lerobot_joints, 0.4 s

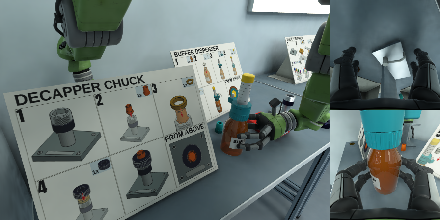R joints 76 -44 78 16 111 -154 9, 246 -186 64, 45 87 -20, 89 -46 0, 61, tips 19 -39 147, 18 38 146, -18 38 146, -18 -39 146. L joints -4 49 -3 31 155 106 -84, 599 126 36, -18 -13 -97, 59 -80 0, 126, tips 18 74 147, 18 -74 147, -18 -74 147, -18 74 146. Torso joints 797. Base. Camera -30 292 402, 71 -52 -46, -58 -81 3
{"right_j1.pos": 76.3, "right_j2.pos": -44.4, "right_j3.pos": 77.8, "right_j4.pos": 15.7, "right_j5.pos": 110.7, "right_j6.pos": -154.0, "right_j7.pos": 8.7, "right_grip.pos": 48, "right_thumb_x.pos": 18.7, "right_thumb_y.pos": -39.1, "right_thumb_z.pos": 146.5, "right_index_x.pos": 18.4, "right_index_y.pos": 38.0, "right_index_z.pos": 146.4, "right_middle_x.pos": -18.4, "right_middle_y.pos": 38.2, "right_middle_z.pos": 146.4, "right_ring_x.pos": -18.4, "right_ring_y.pos": -38.9, "right_ring_z.pos": 145.5, "left_j1.pos": -3.8, "left_j2.pos": 49.2, "left_j3.pos": -2.9, "left_j4.pos": 31.1, "left_j5.pos": 155.0, "left_j6.pos": 105.7, "left_j7.pos": -84.3, "left_grip.pos": 100, "left_thumb_x.pos": 18.4, "left_thumb_y.pos": 73.8, "left_thumb_z.pos": 146.6, "left_index_x.pos": 18.4, "left_index_y.pos": -74.1, "left_index_z.pos": 146.9, "left_middle_x.pos": -18.4, "left_middle_y.pos": -74.1, "left_middle_z.pos": 146.8, "left_ring_x.pos": -18.4, "left_ring_y.pos": 73.9, "left_ring_z.pos": 146.5, "t1.pos": 797.4, "forward.pos": 0.0, "left.pos": 0.0, "turn_left.pos": 0.0}

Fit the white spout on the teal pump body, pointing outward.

{"right_j1.pos": 76.3, "right_j2.pos": -44.5, "right_j3.pos": 77.9, "right_j4.pos": 15.6, "right_j5.pos": 110.7, "right_j6.pos": -154.0, "right_j7.pos": 8.8, "right_grip.pos": 37, "right_thumb_x.pos": 18.8, "right_thumb_y.pos": -14.1, "right_thumb_z.pos": 140.5, "right_index_x.pos": 17.4, "right_index_y.pos": 0.0, "right_index_z.pos": 134.4, "right_middle_x.pos": -19.4, "right_middle_y.pos": 0.3, "right_middle_z.pos": 134.4, "right_ring_x.pos": -19.4, "right_ring_y.pos": -0.8, "right_ring_z.pos": 134.5, "left_j1.pos": -4.2, "left_j2.pos": 49.6, "left_j3.pos": -3.8, "left_j4.pos": 30.4, "left_j5.pos": 155.9, "left_j6.pos": 103.9, "left_j7.pos": -83.3, "left_grip.pos": 100, "left_thumb_x.pos": 18.4, "left_thumb_y.pos": 73.8, "left_thumb_z.pos": 146.5, "left_index_x.pos": 18.4, "left_index_y.pos": -74.1, "left_index_z.pos": 147.0, "left_middle_x.pos": -18.4, "left_middle_y.pos": -74.8, "left_middle_z.pos": 146.1, "left_ring_x.pos": -18.4, "left_ring_y.pos": 73.9, "left_ring_z.pos": 146.1, "t1.pos": 797.5, "forward.pos": 0.0, "left.pos": 0.0, "turn_left.pos": 0.0}
